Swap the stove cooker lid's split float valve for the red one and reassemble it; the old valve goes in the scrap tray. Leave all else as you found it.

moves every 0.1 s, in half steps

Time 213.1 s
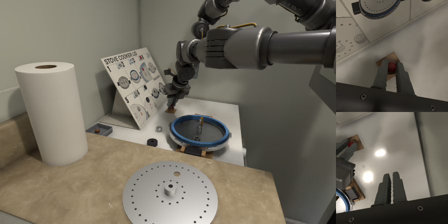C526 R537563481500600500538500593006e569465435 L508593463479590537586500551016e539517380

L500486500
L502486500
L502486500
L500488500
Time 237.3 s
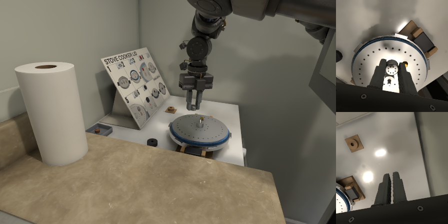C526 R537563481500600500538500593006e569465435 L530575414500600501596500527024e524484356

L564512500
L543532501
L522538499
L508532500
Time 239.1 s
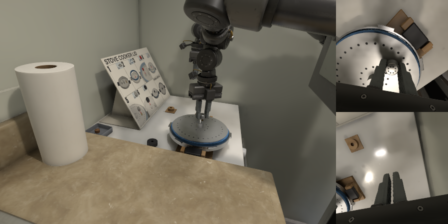C526 R537563481500600500538500593006e569465434 L537584413500600500596500527024e524489359

L500504500
L500504500
L502504500
L502506500
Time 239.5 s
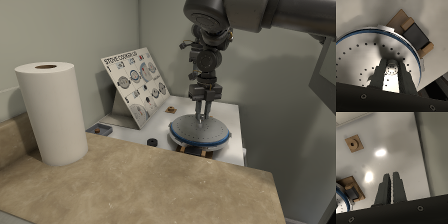C526 R537563481500600500538500593006e569465434 L537585413500600500596500527024e524490359

L500506500
L500506500
L500504500
L500504498
L500506498
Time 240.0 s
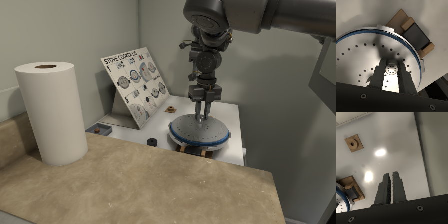C526 R537563481500600500538500593006e569465434 L537585413500600501596500527024e524491359

hold
L502508498
hold
hold
L502504498
L502500498
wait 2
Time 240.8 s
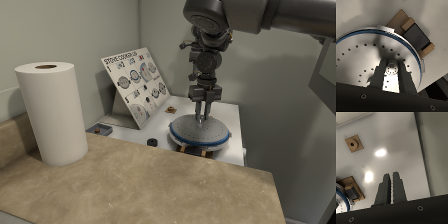C526 R537563481500600500538500593006e569465434 L537585413500600501596500527024e524491359

hold
L502500498500500500526
hold
hold
hold
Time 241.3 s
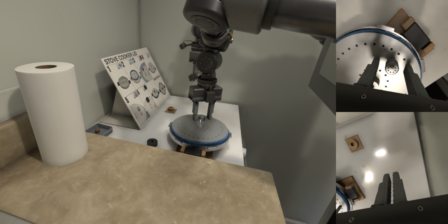C526 R537563481500600500538500593006e569465434 L537585413500600501596500527050e523491359

hold
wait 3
L500490500
L500470500
L495448497e504458491
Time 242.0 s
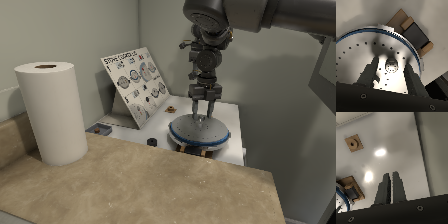C526 R537563481500600500538500593006e569465434 L537583413500600501596500527050e524490359

L486434491500496500500
L465442479500492500500
L441468466500486500500
L423494458500484500500
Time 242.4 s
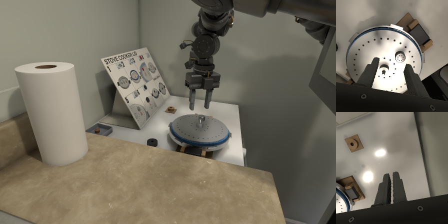C526 R537563481500600500538500593006e569465434 L531573410500600501595500531050e522482353

L416504453500482500500
L416504453500482500500
L418502455498482500500
L421502456498482500500e488500466
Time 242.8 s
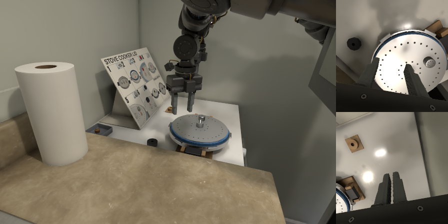C526 R537563481500600500538500593006e569465434 L514573401500600501590500543050e518483343

L419502457500482500500
L416504455500482500500
L418506455500482500500
L430522460500484502500
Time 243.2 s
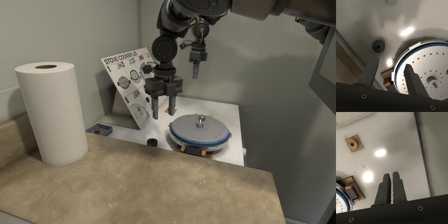C526 R537563481500600500538500593006e569465435 L498574392501600500585499553050e516484337

L453548472500488502500
L474570485
L490578494e494548510
L498570498
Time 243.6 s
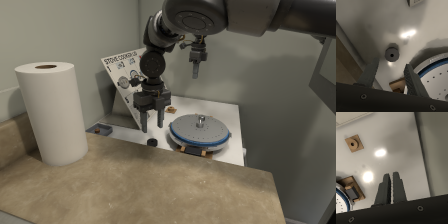C526 R537563481500600500538500593006e569465434 L492586388500600500582500558050e514493336

L500550500
L500530500
L500512500
hold
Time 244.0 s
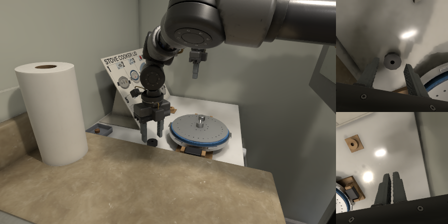C526 R537563481500600500538500593006e568465435 L492593388500600500582500558050e514497337

hold
L500508502
L500516502
L500526502
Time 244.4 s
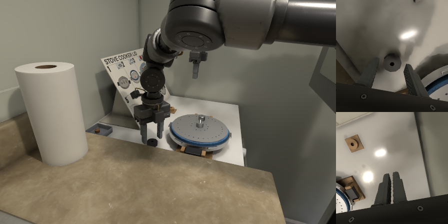C526 R537563481500600500538500593006e568465435 L491595389500600501582500558050e514498338

L500528500
L502524500
L502516502
L502508502
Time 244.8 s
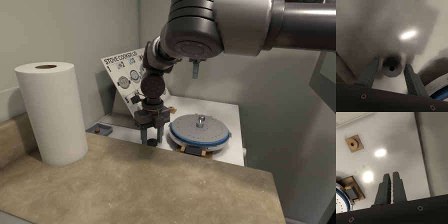C526 R537563481500600500538500593006e568465435 L492599389500600500582500558050e514502339

hold
hold
L500500500500500500460
L500500500500500500460
L500500500500500500460
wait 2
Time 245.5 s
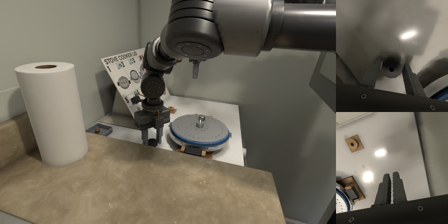C526 R537563481500600500538500593006e568465435 L492600389500600500582500558037e514502339

L500500500500500500460
L500500500500500500490
L502500500500500500490
L502500500500500500490
hold
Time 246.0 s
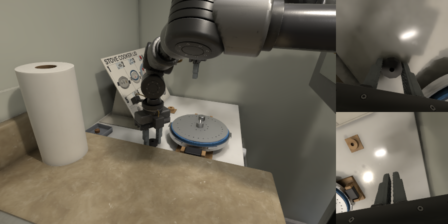C526 R537563481500600500538500593006e568465435 L492600389500600500582500558037e514502339

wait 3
L500480500
L500460500
L500436500
L502422498e504444491
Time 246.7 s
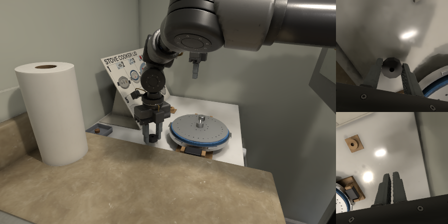C526 R537563481500600500538500593006e568465435 L492593389500600501582500558037e514498337

L500414500
L504416501
L518424506
L537440510
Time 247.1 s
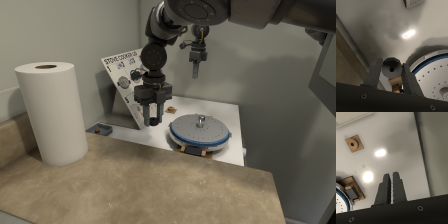C526 R537563481500600500538500593006e569465434 L493577389500600501582500558037e515487335

L557462516
L572482521e503480505
L581492523
L585494524
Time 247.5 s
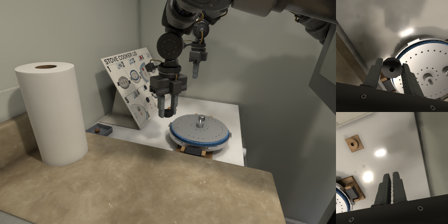C526 R537563481500600500538500593006e569465435 L506572393499600500582500558037e516482336

L585496524e508490519
L583494523e514476526
L583490524
L583492523
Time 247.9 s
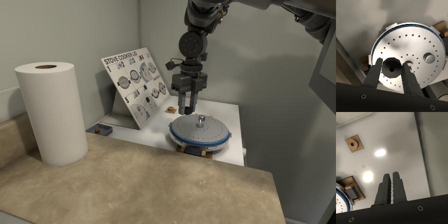C526 R537563481500600500538500593006e569465435 L522571397499600500582500558037e518479340

L570506519e511500530
L553522515
L528530508
L511528502
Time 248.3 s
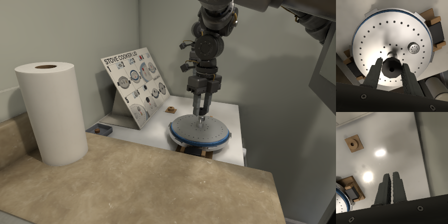C526 R537563481500600500538500593006e569465434 L533573400500600500582500558037e520480346

L502518500
hold
hold
L500500500
hold
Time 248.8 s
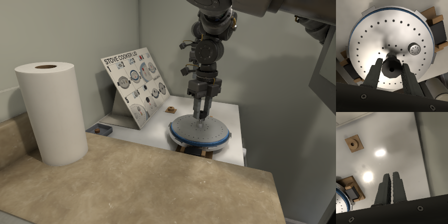C526 R537563481500600500538500593006e569465434 L533576400500600500582500558037e519482346

hold
L500502498
L500504498
L500504500
L500504500
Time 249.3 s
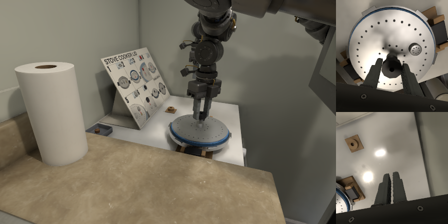C526 R537563481500600500538500593006e569465434 L533577400500600500582500558037e519483346

L500504500
L500506500
L500506500
L500506500
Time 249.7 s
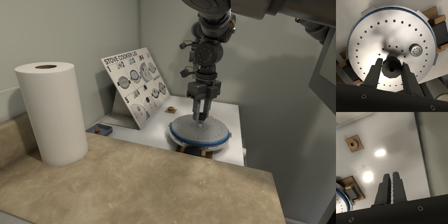C526 R537563481500600500538500593006e569465434 L533578400500600500582500558037e519483346

L500504500
L500504500
L500504500
L500506500
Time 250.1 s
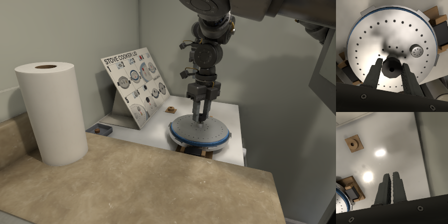C526 R537563481500600500538500593006e569465434 L533579400500600500582500558037e519484346

L500506500
L502506500
hold
L500500500
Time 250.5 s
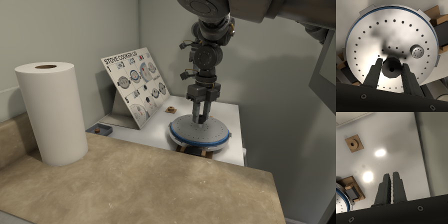C526 R537563481500600500538500593006e569465434 L533580400500600500582500558037e519485346

hold
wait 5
L500500500500518500500
L500500500500544500500
L500502500500574500500
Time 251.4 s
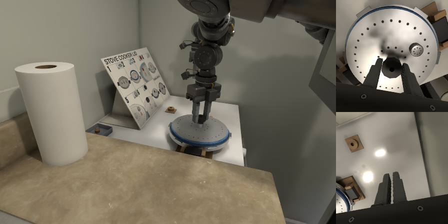C526 R537563481500600500538500593006e569465434 L533580400500600501588500547037e519485346

L500502500500594500500
L500502500500604500500
L500502500500608500500
L500504500500610500500
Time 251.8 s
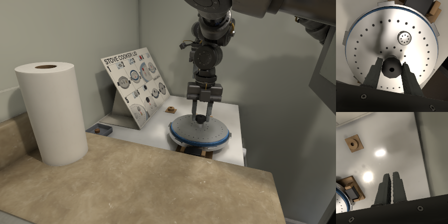C526 R537563481500600500538500593006e569465434 L533580400500600500598500482037e520482347

L500502500500610500500
L500502500500608500500
L498502500500608500500
L498502500500608500500
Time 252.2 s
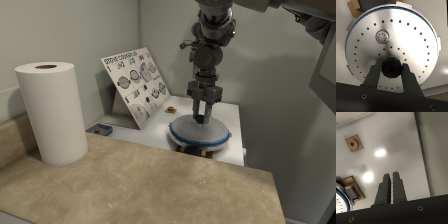C526 R537563481500600500538500593006e569465434 L533580400501600500561500420037e521480348

L498502500500608500500
L498502500500608500500
L498502500500608500500
L498502500500608500500
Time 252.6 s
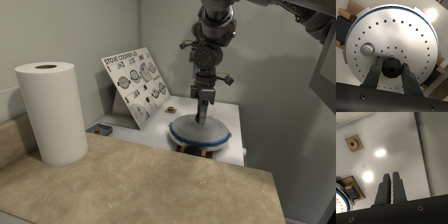C526 R537563481500600500538500593006e569465434 L533580400501600500492500400037e522477349

L498502500500610500500
L498502500500610500500
L498502500500608500500
L498502502500608500500
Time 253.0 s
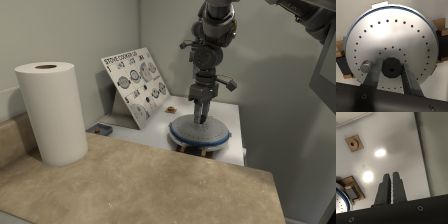C526 R537563481500600500538500593006e569465434 L533580400500600499428500431037e524474351

L498502502500610500500
L498500502500608500500
L498502502500608500500
L498502502500608500500
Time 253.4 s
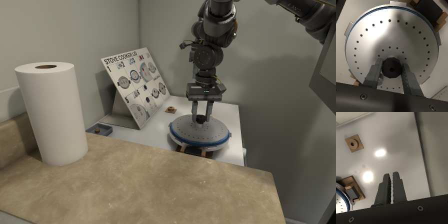C526 R537563481500600500538500593006e569465434 L533580400500600499400500498037e526471352

L498502502500608500500
L498502502500610500500
L500500502500610500500
L500502502500608500500
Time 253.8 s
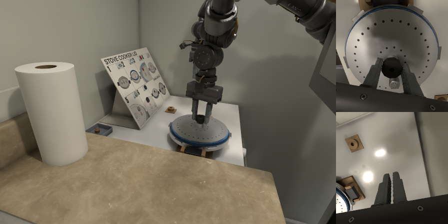C526 R537563481500600500538500593006e569465434 L533580400500600500419500558037e528468354

L500502502500608500500
L500502502500608500500
L500502502500610500500
L500500502500604500500
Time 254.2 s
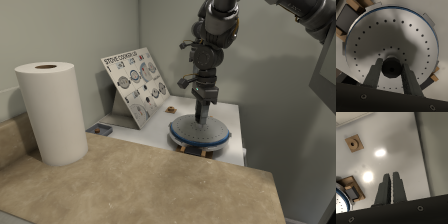C526 R537563481500600500538500593006e569465434 L533580400499600500488500599037e531465356

L500502502500584500500
L500502502500558500500
L500502500500532500500
hold
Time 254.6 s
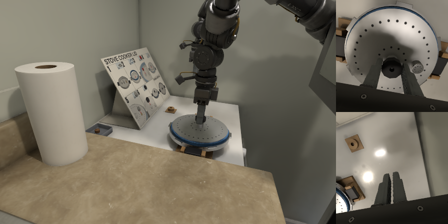C526 R537563481500600500538500593006e569465434 L533580400500600500531500595037e533463358

hold
L500500500
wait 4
L500500500500500500514
L500500500500500500513
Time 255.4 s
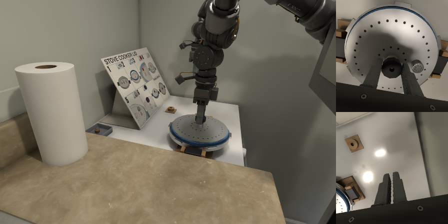C526 R537563481500600500538500593006e569465434 L533580400500600500532500595039e533463358

hold
hold
hold
hold
L500500500500486500500e488512490
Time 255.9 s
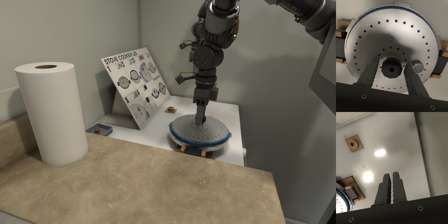C526 R537563481500600500538500593006e569465434 L533580400500600500532500595050e533463358

L500500500500464500500e478522482
L502502500500434500500e467538472
L500502500500410500500
L500502500500394500500
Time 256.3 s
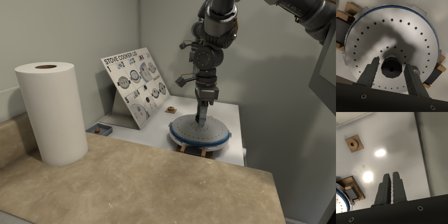C526 R537563481500600500538500593006e569465434 L533580400500600500494500600050e528469353

L500500500500388500500
L502500500500386500500
L500500500500386500500
L500500500500384500500
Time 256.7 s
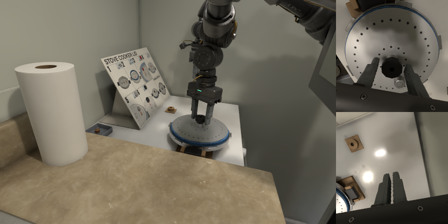C526 R537563481500600500538500593006e569465434 L533580400500600500427500568050e524474351

L500500500500384500500
L502500500500386500500
L500500500500388500500e490518494
L500500500500388502500
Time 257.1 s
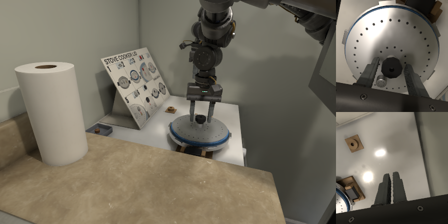C526 R537563481500600500538500593006e569465434 L533580400500600500400500507050e522478349

L500498500500384502500
L502500500500386500500
L500500500500386500500
L500500500500386500500e496512499
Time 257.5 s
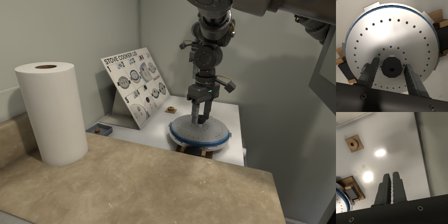C526 R537563481500600500538500593006e569465434 L533580400500600500431500428050e520482347

L500500500500386500500
L500500500500386500500e498508498
L502502500500386500500
L500498500500386500500
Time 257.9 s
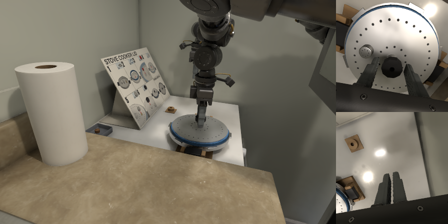C526 R537563481500600500538500593006e569465435 L533580400500600500500500400050e519485347

L500500500500386500500
L500500502500386500500e500502500
L502500500500384500500e503494503
L502498502500384500500
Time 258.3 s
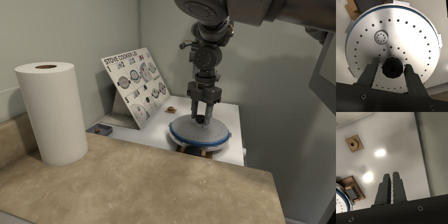C526 R537563481500600500538500593006e569465434 L533580400500600500570500429050e519486346

L502500500500386500500e498508498
L498502500500398500500
L498500500500422500500e500502498
L500500500500450498500
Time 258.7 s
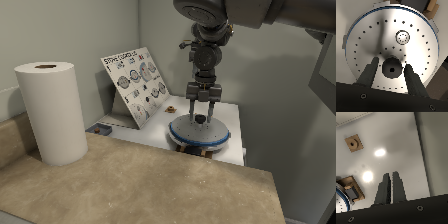C526 R537563481500600500538500593006e569465434 L533580400500600500599500489050e518488346

hold
L500498500500494500500
hold
hold
L500500500500500500460
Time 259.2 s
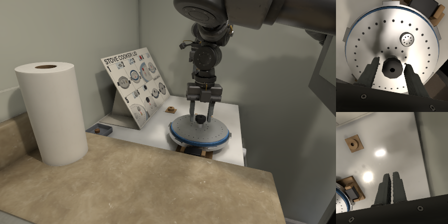C526 R537563481500600500538500593006e569465434 L533580400500600500600500499050e518488346

L502500500500500500460
L504500499500500500460
L502500500500500500460
L502500500500500500490
L502500500500500500490
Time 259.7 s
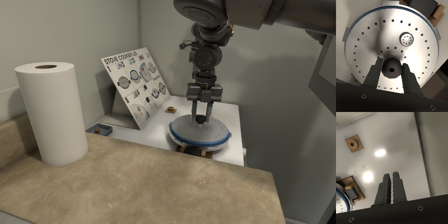C526 R537563481500600500538500593006e569465434 L533580400500600500600500499037e518488346

L502500500500500500490
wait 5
L502500500500512500500
L502500500500536500500
L502502500500564500500
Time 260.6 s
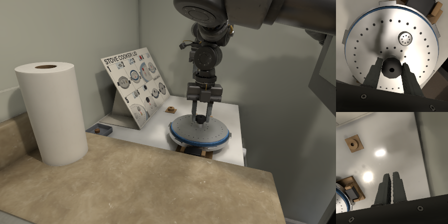C526 R537563481500600500538500593006e569465434 L533580400500600500599500490037e518488346

L502502500500588500500
L502500500500602500500
L500500500500608500500
L500502500500608500500
